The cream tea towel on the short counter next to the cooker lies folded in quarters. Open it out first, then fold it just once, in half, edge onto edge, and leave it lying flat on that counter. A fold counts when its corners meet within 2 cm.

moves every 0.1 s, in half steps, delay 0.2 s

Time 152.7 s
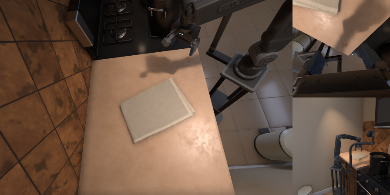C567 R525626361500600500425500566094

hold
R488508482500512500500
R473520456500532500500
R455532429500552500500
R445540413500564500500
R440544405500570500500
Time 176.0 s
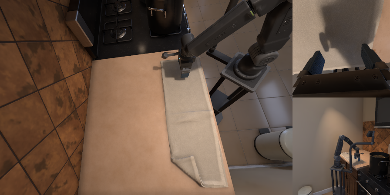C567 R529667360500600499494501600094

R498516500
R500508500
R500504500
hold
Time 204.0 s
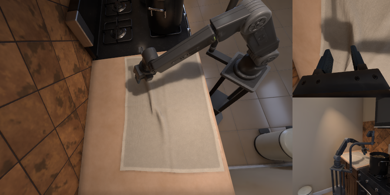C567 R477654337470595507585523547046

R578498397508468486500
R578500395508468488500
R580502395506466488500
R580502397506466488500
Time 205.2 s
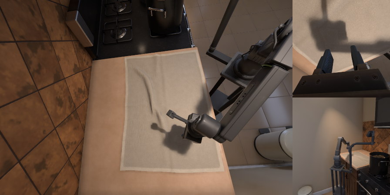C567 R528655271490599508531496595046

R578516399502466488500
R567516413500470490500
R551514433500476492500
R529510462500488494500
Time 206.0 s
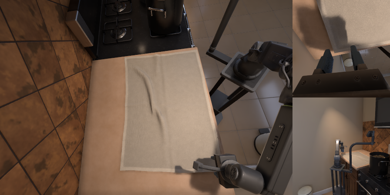C567 R552660240500600508494492599046

hold
R476494526498500500540
R447486553496500500540
R427484573496500500540
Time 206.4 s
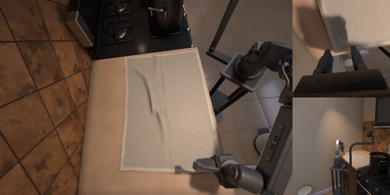C567 R552660240500600508494492599046

R417486581496500500540
R411490585498500500540
R411492585498500500532
R411496585496500500500
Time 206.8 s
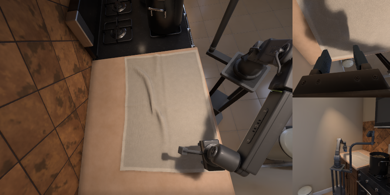C567 R538657254500600505494495600062

R411496585
R411500585498500500500
R411502585498500500500
R411506587498500500500
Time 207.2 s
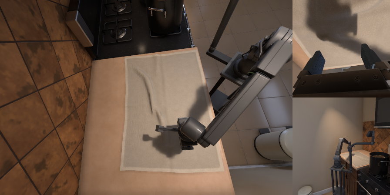C567 R519656272500600503494498600094

R411506585
R411510585
R409514583498500502500
R411520583
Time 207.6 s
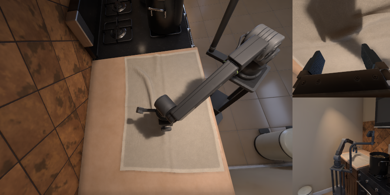C567 R500657290501600501493499600094

R413528581
R415540579
R423550571
R447552549
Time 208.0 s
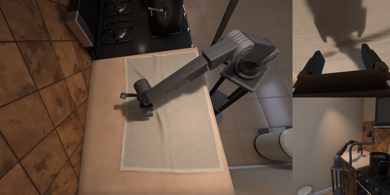C567 R480661308500600500493500600094

R472546526
R488534508
R496522500
R500514498
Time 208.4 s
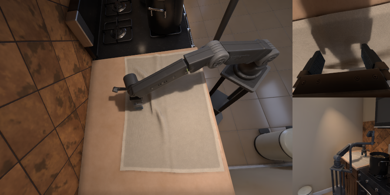C567 R469671319500600500493500600094

R502508498
R502504500
hold
hold
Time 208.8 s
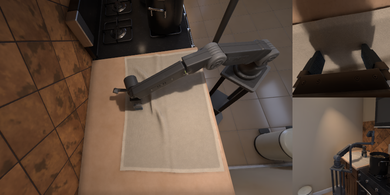C567 R468675319500600500493500600094

R496504500
R492504498
R488502498
R486504500
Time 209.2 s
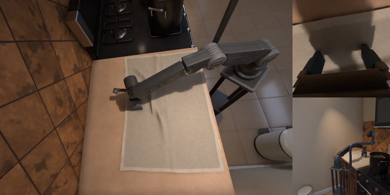C567 R468675319500600500493500600094

R486504500
R490502500
R494498500
R498492500
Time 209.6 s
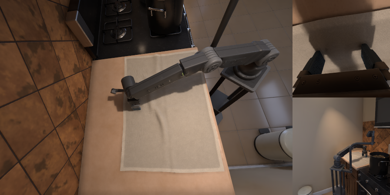C567 R465675318500600500493500600094

R504472496
R508458492
R508468492
hold
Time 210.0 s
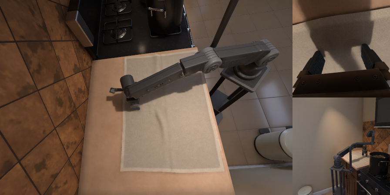C567 R465671318500600500493500600094

hold
hold
R522484480500500500460
R547470457500500500460
R567466435502500500460
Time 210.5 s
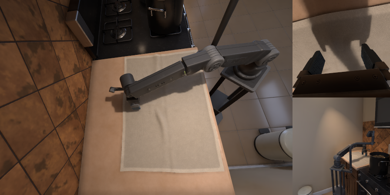C567 R466668317500600500494500600094

R579474425502500500460
R587478419502500500468
R587482419
R587488419502500498500
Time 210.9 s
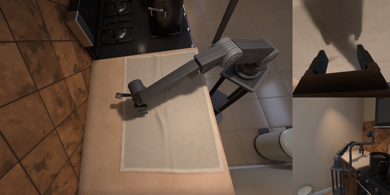C567 R479662305500600501494499600069

R587490419502500498500
R587492419502500500500
R587494419502500500500
R589496417502500500500
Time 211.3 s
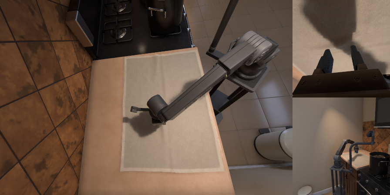C567 R498659288500600503494497600046

R589498417502500500500
R587500417
R587500419502500498500
R587500419
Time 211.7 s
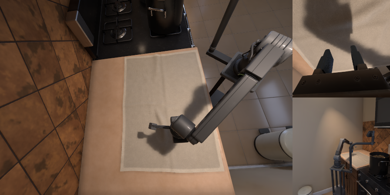C567 R516658271499600504494496600046

R587502417502500500500
R587506417502500500500
R585508421502500500500
R571508435502500500500
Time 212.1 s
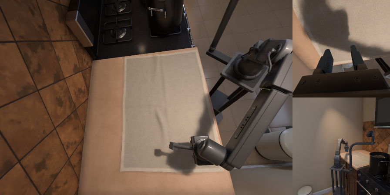C567 R535658253499600506494494600046

R553506451
R528504474
R510502490
hold
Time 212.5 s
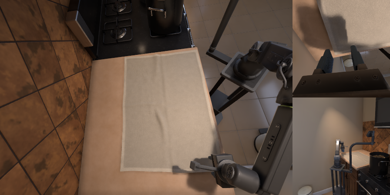C567 R550660239499600508494492600046

hold
R498518500
R498536498
R500550498
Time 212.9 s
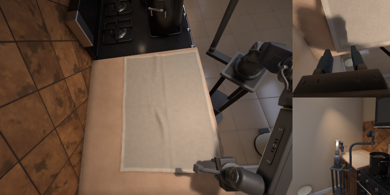C567 R552660238499600508494492600046

R500552496
R500546498
R500534500
R500520504
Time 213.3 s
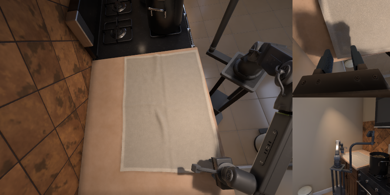C567 R552669238499600508494492600046

R500510506
R498504510
R498500512
R500500512
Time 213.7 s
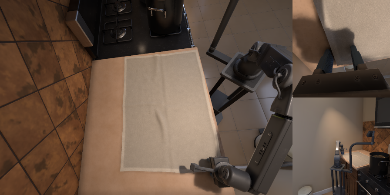C567 R552674238499600508494492600046

R500500510500500500490
R500498506502500500460
R500496504500500500490
R500498500500500500460
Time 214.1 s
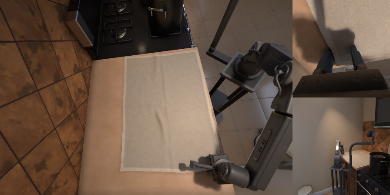C567 R551675240499600507494493600046

R500500498500500500461
R500500496
R500498496
R500498496
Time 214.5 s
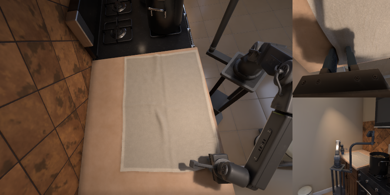C567 R551674241499600508494492600021

R500500496
hold
R500502498
R500500498
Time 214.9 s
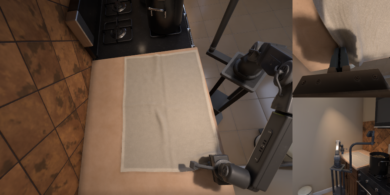C567 R551673240499600508494492600003

R500496502
R502486508
R500472514
R500454522
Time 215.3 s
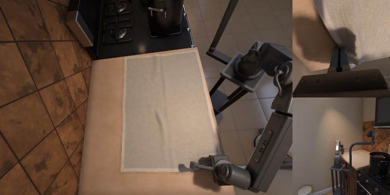C567 R551673240499600508494492600003

R500444528
R500460520
R500486508
hold
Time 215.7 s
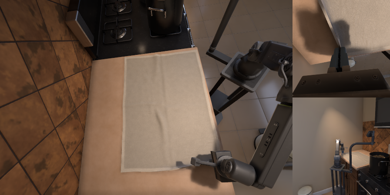C567 R551664244499600507494493600003

R500500500
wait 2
R498478516
R495452534
R491428550
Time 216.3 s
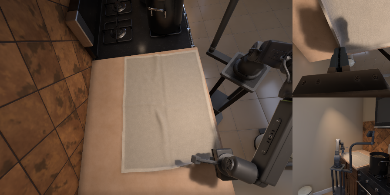C567 R551662245499600508494492600003

R491418562498500500500
R491414572
R491416576
R491418578
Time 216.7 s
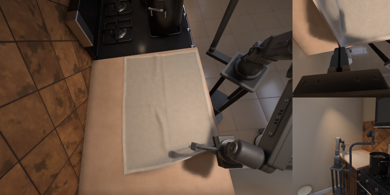C567 R550647257499600506494494600003

R491420578500500498500
R491424582
R491426584498502500500
R491430586
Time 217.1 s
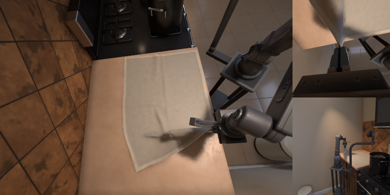C567 R547629273500600506494494600003

R493432588
R492436592500500500500
R492438594
R494444596500500500500
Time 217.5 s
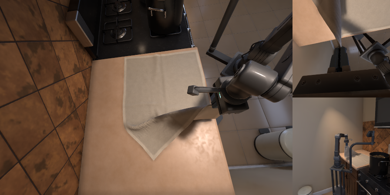C567 R546615292500600504495496600003

R494452600498500500500
R494468606
R496488610
R496508610
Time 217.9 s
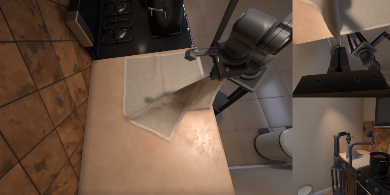C567 R544604313500600503494497600003

R496522608500500500500
R498534606
R500544604500500500500
R500552600
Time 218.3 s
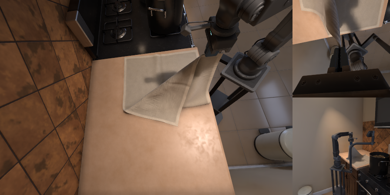C567 R544606336500600502494498600003

R500558598500502500500
R500564594
R501570590500500500500
R501576586
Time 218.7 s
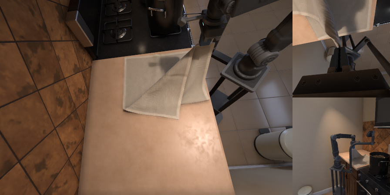C567 R544617357500600501495499600003

R503580582500500500500
R503586576
R503590570
R503596562502500500500
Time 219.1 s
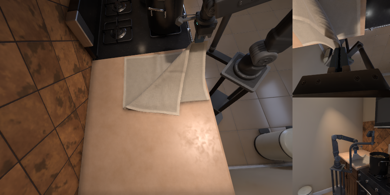C567 R545633375501600500495500600003

R503596554
R501584542504500498500
R502564528506500498500
R500536514
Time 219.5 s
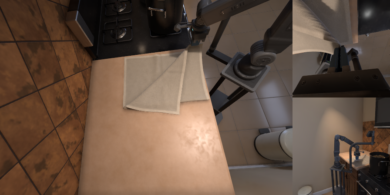C567 R546652387501600501495499600003

hold
hold
R500500500
hold
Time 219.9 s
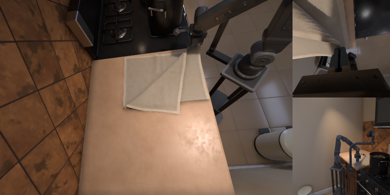C567 R546659390501600503495497600003

hold
R500520506502500498500
R502540512506500496500
R502548516508500496500
R502546516508500496500
R500540514508500496500
R500530510508500496500
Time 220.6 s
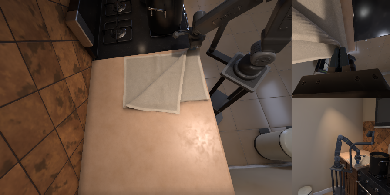C567 R546665392504600507495493600003

R500516504
R500506502502500500527
R500500502
R500498504
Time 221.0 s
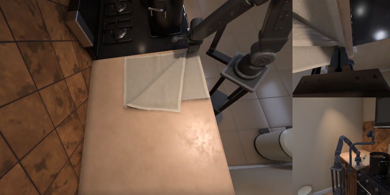C567 R546672394506599511495489599003

R500496504502500498500
R500494506504500498500
R500494510506500496500
R500494514508500496500
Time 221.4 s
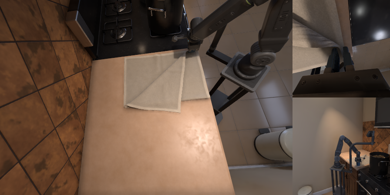C567 R546672395506599512495488599018

R500494518510500494500
R498494522512500492500
R498490516510500494500
R500480506
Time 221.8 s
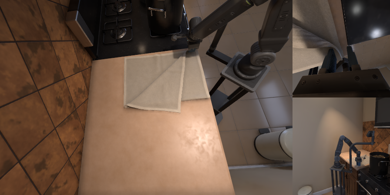C567 R546670398509598518494483598030

R500464498500500500500
R500454496498500502500
R500468496
R502488498498500500500
